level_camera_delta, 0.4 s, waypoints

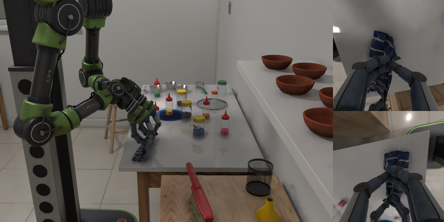R -96 647 1290, 19 98 0, -98 19 11, 0, tips 0 -2 143, 12 3 145, -12 4 145. L -74 666 1403, 19 98 0, 98 -18 -11, 0, tips 0 6 142, 12 -6 144, -12 -6 144. Base. Camera 728, 0 37 93, 100 1 0

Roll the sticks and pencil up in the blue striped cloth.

R486494502500500496501t500507497i500494497m500493497 L492498502500500496500t500495498i500502500m500503499 B500500500
